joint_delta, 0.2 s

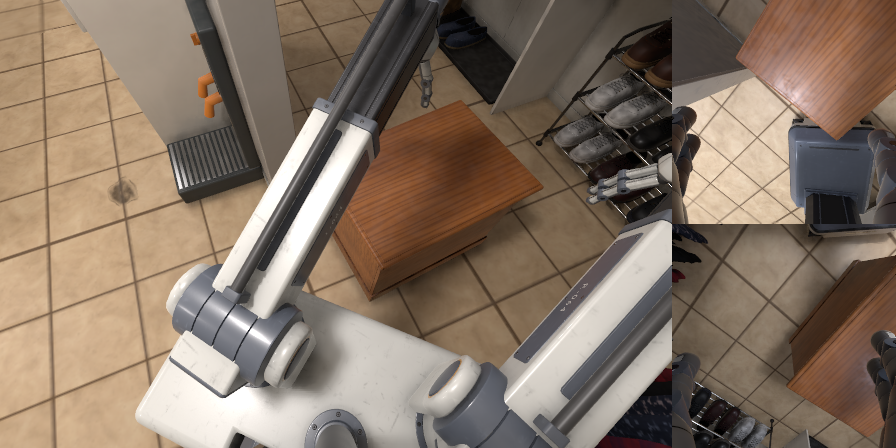R joints 23 109 100 0 -109 -113, 502 -365 874, 0 0 -100, 1 100 0, 126, tips 0 -75 146, 12 74 147, -12 74 147. L joints -8 109 168 -10 -108 89, 607 131 896, 2 17 -99, -10 -98 -17, 126, tips 0 75 145, 12 -74 147, -12 -74 147. Torso joints 442. Camera 20 24 1392, 42 17 -89, 38 -93 0

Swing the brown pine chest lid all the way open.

R507501510500499503500 L437459481456530528496t500494502i500505502m500505502
